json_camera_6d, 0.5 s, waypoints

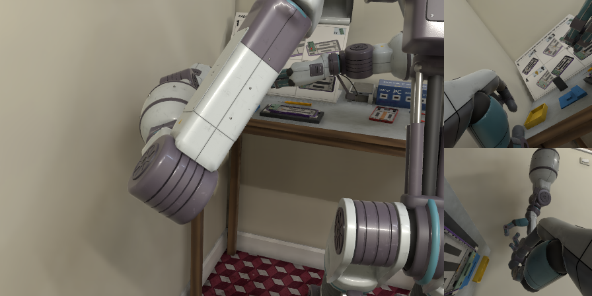R 157 -207 1415, -70 0 72, -71 17 -68, 0, tips 23 54 151, 34 64 154, 8 61 152. L -59 -153 1407, 1 43 90, -17 89 -42, 15, tips 24 -33 133, 26 -83 135, 8 -54 93. Base. Camera 1254, 3 -93 -37
{"right": {"position": [0.157, -0.207, 1.415], "rotation": [0.122, 0.985, 0.122, -0.708, 0.173, -0.685], "gripper": 0.000, "thumb": [0.023, 0.054, 0.151], "index": [0.034, 0.064, 0.154], "middle": [0.008, 0.061, 0.152]}, "left": {"position": [-0.059, -0.153, 1.407], "rotation": [0.985, 0.152, -0.087, -0.174, 0.892, -0.418], "gripper": 0.015, "thumb": [0.024, -0.033, 0.133], "index": [0.026, -0.083, 0.135], "middle": [0.008, -0.054, 0.093]}, "base": [0.000, 0.000, 0.000]}

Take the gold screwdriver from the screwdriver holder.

{"right": {"position": [0.156, -0.206, 1.414], "rotation": [0.023, 0.996, 0.085, -0.906, 0.057, -0.420], "gripper": 0.000, "thumb": [0.024, 0.068, 0.145], "index": [0.031, 0.054, 0.149], "middle": [0.007, 0.056, 0.149]}, "left": {"position": [-0.059, -0.154, 1.407], "rotation": [0.985, 0.152, -0.087, -0.174, 0.891, -0.419], "gripper": 0.015, "thumb": [0.024, -0.033, 0.133], "index": [0.025, -0.083, 0.135], "middle": [0.009, -0.054, 0.094]}, "base": [0.000, 0.000, 0.000]}
